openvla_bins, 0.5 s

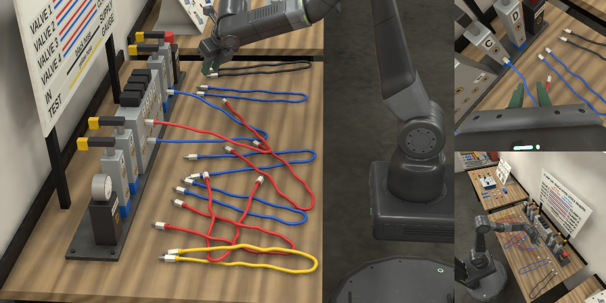R -47 -230 1961, -27 53 80, 79 -36 50, 26. Base. Camera 1025, -5 -84 -54

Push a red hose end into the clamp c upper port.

154 143 186 130 159 147 60 128 128 128
